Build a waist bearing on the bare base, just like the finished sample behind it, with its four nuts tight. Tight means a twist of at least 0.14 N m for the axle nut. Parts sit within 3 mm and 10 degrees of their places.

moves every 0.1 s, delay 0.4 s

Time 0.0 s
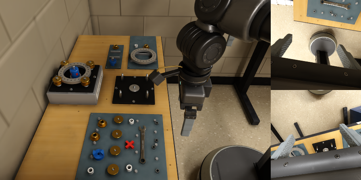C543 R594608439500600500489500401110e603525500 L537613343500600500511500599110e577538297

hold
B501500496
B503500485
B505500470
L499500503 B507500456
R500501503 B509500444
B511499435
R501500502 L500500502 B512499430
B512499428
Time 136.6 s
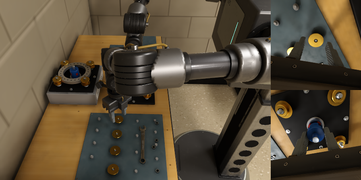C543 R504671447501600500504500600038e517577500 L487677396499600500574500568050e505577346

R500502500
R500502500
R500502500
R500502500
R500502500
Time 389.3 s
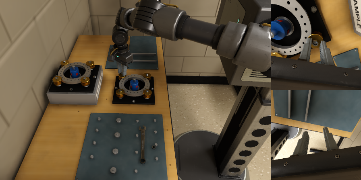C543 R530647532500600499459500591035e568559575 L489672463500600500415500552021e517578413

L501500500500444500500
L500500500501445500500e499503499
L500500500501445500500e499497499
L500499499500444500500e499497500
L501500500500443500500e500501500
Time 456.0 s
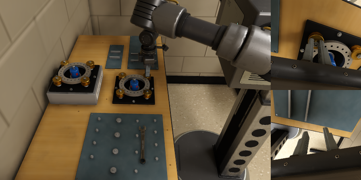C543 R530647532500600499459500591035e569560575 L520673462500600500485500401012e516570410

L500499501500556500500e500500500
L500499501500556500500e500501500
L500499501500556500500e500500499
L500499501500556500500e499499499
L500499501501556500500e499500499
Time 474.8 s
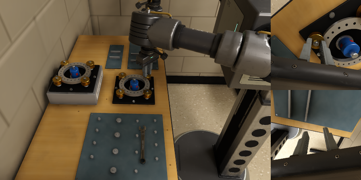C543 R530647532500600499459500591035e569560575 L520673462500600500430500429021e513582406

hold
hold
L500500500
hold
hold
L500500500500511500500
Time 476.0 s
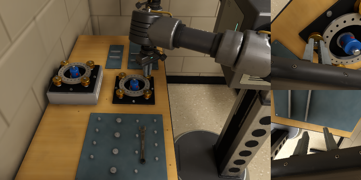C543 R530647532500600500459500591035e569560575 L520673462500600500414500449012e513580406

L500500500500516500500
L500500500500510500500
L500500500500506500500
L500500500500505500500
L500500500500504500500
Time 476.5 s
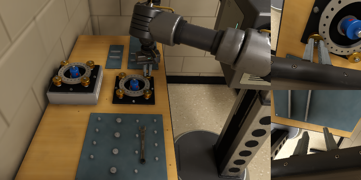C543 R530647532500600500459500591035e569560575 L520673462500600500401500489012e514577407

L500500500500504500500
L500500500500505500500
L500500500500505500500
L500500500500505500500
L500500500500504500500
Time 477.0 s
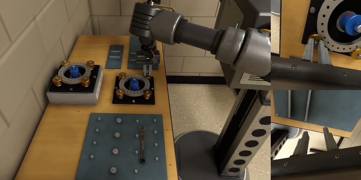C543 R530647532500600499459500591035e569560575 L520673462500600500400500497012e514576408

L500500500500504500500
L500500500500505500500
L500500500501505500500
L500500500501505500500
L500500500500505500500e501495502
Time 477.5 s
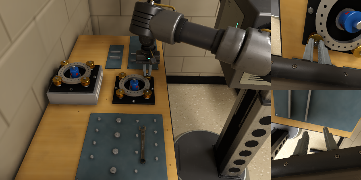C543 R530647532500600499459500591035e569560575 L520673462500600500400500505012e514576408

L500500500500505501500
L500500500500504501500
L500500500500504500500
L500500500500505500500
L500500500500505500500
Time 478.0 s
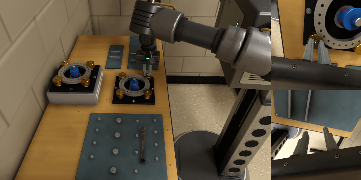C543 R530647532500600500459500591035e569559575 L520673462500600500401500512012e515574408

L500500500500505500500
L500500500500505500500
L500500500500505500500
L500500500500505500500
L500500500500504500500
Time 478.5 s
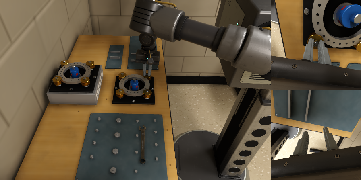C543 R530647532500600500459500591035e569559575 L520673462500600500402500519012e515574408

L500500500500505500500
L500500500500505500500
L500500500500505500500
L500500500500505500500
L500500500500505500500
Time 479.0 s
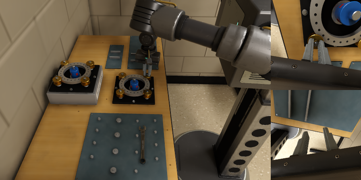C543 R530647532500600499459500591035e569559575 L520673462500600500404500526012e515573409

L500500500500505500500
L500500500500504500500
L500500500500504500500
L500500500500505500500
L500500500500505500500
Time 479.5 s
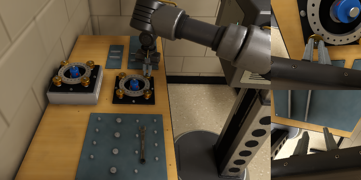C543 R530647532500600499459500591035e569559575 L520673462500600500406500533012e515572409

L500500500500505500500
L500500500500499500500
hold
hold
hold
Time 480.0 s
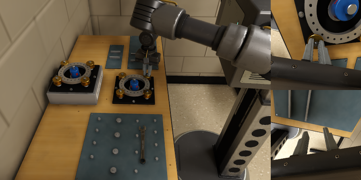C543 R530647532500600500459500591035e569559575 L520673462500600500408500540012e515572409

hold
L500500500500505500500
L500500500500510500500
L500500500500513500500
L500500500500512500500
L500500500500508500500
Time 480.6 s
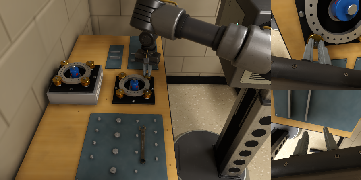C543 R530647532500600499459500591035e569559575 L520673462500600500408500539012e515572409

hold
hold
L500500500500501500515
L500500500500501500512
hold
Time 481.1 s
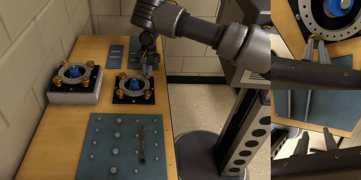C543 R530647532500600499459500591035e569559575 L520673462500600500415500552012e516571410

hold
hold
hold
L500491499
L500481499500500500517
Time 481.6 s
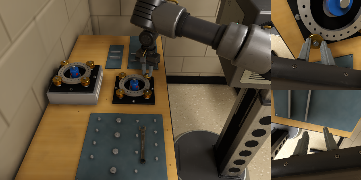C543 R530647532500600499459500591035e569559575 L520673462500600500415500553024e516571410

L501471499
L503465498500500500540
L508460496
L513459494500500500536
L514460493
L514465494500500500532
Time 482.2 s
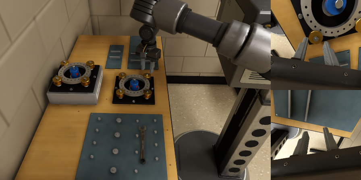C543 R530647532500600499459500591035e569559575 L521662461500600500415500553051e516563407

L511471495
L509478496
L505488498499500499500
hold
hold
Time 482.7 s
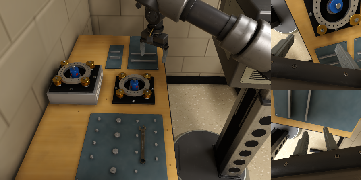C543 R530647532500600499459500591035e569559575 L527643458499600501415499553110e518549402

hold
hold
hold
hold
hold
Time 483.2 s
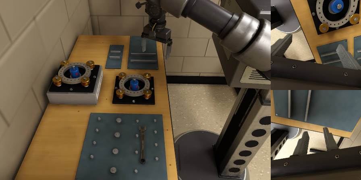C543 R530647532500600499459500591035e569559575 L528640458500600500415500553110e518547402

hold
hold
hold
hold
hold
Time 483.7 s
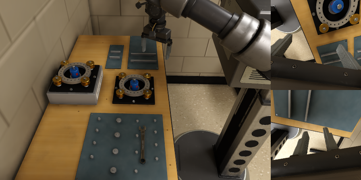C543 R530647532500600499459500591035e569559575 L528640458500600500415500553110e518547402

hold
hold
hold
hold
hold
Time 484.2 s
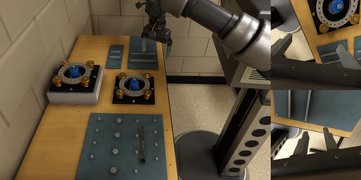C543 R530647532500600499459500591035e569559575 L528640458500600500415500553110e518547402

done
